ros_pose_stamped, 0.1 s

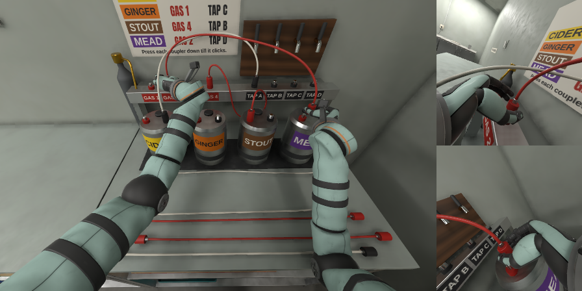R 667 -319 244, 94 26 -23, 25 -97 -4, 16, tips 13 23 104, 18 51 106, 4 53 105. L 804 164 291, 97 10 -24, 7 -99 -14, 33, tips 13 -17 104, 18 -62 106, 3 -62 105. Base. Head 0 32. Camera 215 -20 534, 70 1 -71, 0 -100 -2
right_pose: {position: {x: 0.6674, y: -0.3195, z: 0.2436}, orientation: {x: -0.778, y: -0.089, z: -0.615, w: 0.093}}
right_gripper: {position: 0.0165}
right_thumb: {thumb_x: 0.0126, thumb_y: 0.0228, thumb_z: 0.1043}
right_index: {index_x: 0.0182, index_y: 0.0508, index_z: 0.1058}
right_middle: {middle_x: 0.0038, middle_y: 0.0529, middle_z: 0.1050}
left_pose: {position: {x: 0.8041, y: 0.1642, z: 0.2908}, orientation: {x: -0.787, y: 0.015, z: -0.612, w: 0.075}}
left_gripper: {position: 0.0331}
left_thumb: {thumb_x: 0.0129, thumb_y: -0.0166, thumb_z: 0.1043}
left_index: {index_x: 0.0178, index_y: -0.0622, index_z: 0.1057}
left_middle: {middle_x: 0.0033, middle_y: -0.0623, middle_z: 0.1054}
base: {forward: 0.0000, left: 0.0000, turn_left: 0.000}
head: {pan: -0.001, tilt: 0.557}

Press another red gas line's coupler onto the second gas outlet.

right_pose: {position: {x: 0.6675, y: -0.3196, z: 0.2435}, orientation: {x: -0.778, y: -0.089, z: -0.615, w: 0.094}}
right_gripper: {position: 0.0014}
right_thumb: {thumb_x: 0.0155, thumb_y: 0.0408, thumb_z: 0.0992}
right_index: {index_x: 0.0171, index_y: 0.0383, index_z: 0.1017}
right_middle: {middle_x: 0.0039, middle_y: 0.0484, middle_z: 0.1034}
left_pose: {position: {x: 0.8030, y: 0.1632, z: 0.2942}, orientation: {x: -0.786, y: 0.011, z: -0.614, w: 0.066}}
left_gripper: {position: 0.0334}
left_thumb: {thumb_x: 0.0128, thumb_y: -0.0166, thumb_z: 0.1042}
left_index: {index_x: 0.0178, index_y: -0.0620, index_z: 0.1057}
left_middle: {middle_x: 0.0034, middle_y: -0.0622, middle_z: 0.1054}
base: {forward: -0.0001, left: 0.0000, turn_left: -0.001}
